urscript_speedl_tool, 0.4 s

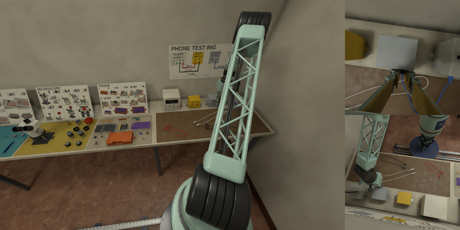R 453 769 968, -1 100 3, 99 0 11, 16. Base. Camera 830, 0 69 72, 100 0 0

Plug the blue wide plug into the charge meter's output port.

speedl(in_tool([0.000, 0.000, 0.000, 0.00, -0.01, 0.00]), a=5)
rq_move(213)
set_base([0.000, 0.000, 0.000])
